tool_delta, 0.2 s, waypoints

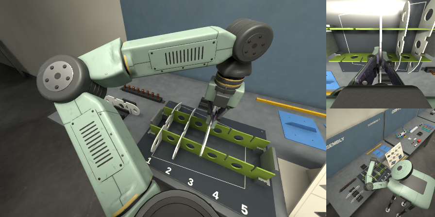R 164 317 277, 0 100 0, -89 0 45, 4. Base. Head 15 43. Camera 457, 0 69 73, 100 0 0

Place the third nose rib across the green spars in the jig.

R500500500500500500496 B500500500
